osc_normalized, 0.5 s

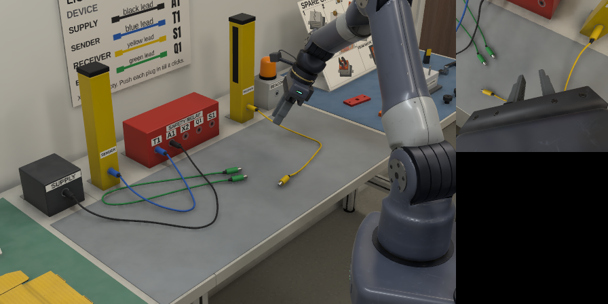R 420 -389 899, 44 11 -89, 24 -97 0, 31. Base. Camera 147 1142 1660, 23 -84 -49, -97 -25 -1

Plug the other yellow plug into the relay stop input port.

[-0.140, 0.344, -0.038, -0.002, -0.002, 0.525, 0.44, 0.000, 0.000, 0.000]
